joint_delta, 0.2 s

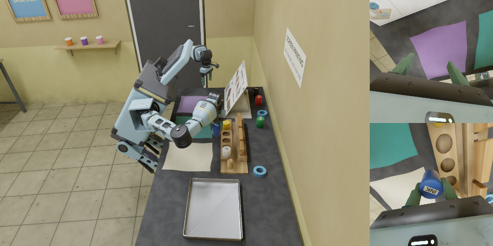R joints 128 48 -78 108 98 -104 -26, 493 -237 135, 0 0 -100, 100 -7 0, 48. L joints 156 63 -99 121 -67 99 28, 414 294 181, 0 0 -100, -50 -87 0, 84. Torso joints 304. Base. Camera 533 -1540 1112, -14 80 -58, 99 11 -9

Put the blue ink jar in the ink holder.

R498446495447487502471490 L499501499500499499500500 B500500500
